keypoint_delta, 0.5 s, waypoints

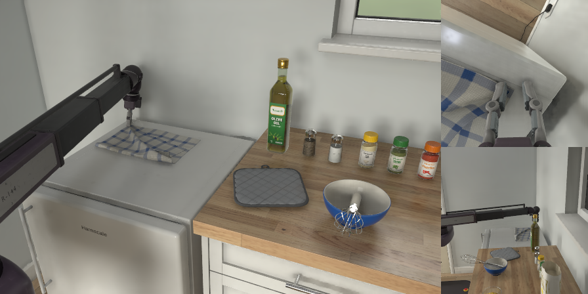R -368 641 1482, -17 99 -1, -7 0 100, 20. Camera 655, 0 45 89, 100 1 0

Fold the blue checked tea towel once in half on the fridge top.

R526496479452492534455477542
